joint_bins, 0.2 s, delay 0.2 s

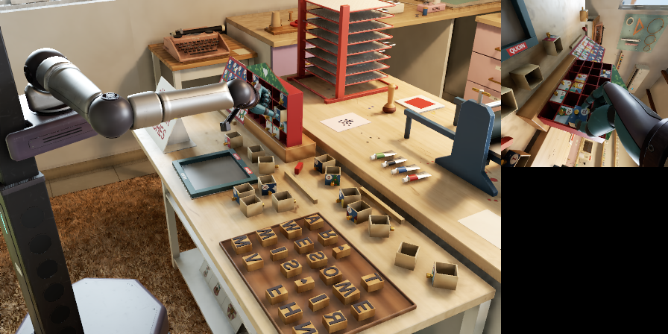R joints 90 95 85 84 -44 36 -125, 595 -319 169, 78 -23 -58, 30 95 2, 13, tips 15 27 125, 15 66 125, 7 43 75, -10 40 66, -21 39 60. Torso joints 754. Base. Camera -401 -1379 788, 57 67 -49, 75 -66 -3

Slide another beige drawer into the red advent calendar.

123 128 129 121 129 129 127 11 128 130 128 128 126 128 128 128 127 128 128 127 128 128 127 128 128 128 128
